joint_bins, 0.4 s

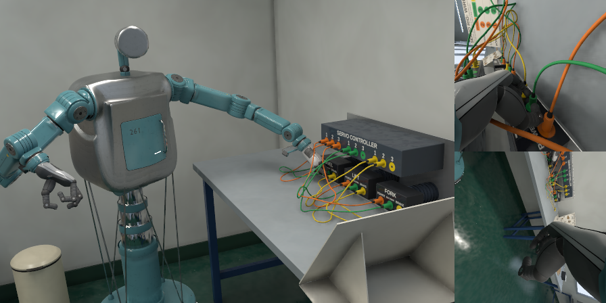R joints -16 50 47 118 79 -82 -72, 372 -498 187, 38 -34 -86, 50 86 -12, 12, tips 17 28 107, 18 66 108, 6 44 74. L joints 60 54 -70 54 69 -23 -49, 625 536 32, 33 56 -76, -78 62 12, 10, tips 22 -28 106, 19 -63 107, 7 -44 63. Torso joints 318. Base. Camera 1531 -1073 653, -65 72 -26, 75 65 -7

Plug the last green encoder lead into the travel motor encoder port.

128 128 128 128 128 128 128 32 128 128 128 128 128 128 128 128 128 110 152 141 204 45 100 221 33 126 126 128 127 128 128 128 128 133 128 128 128 128
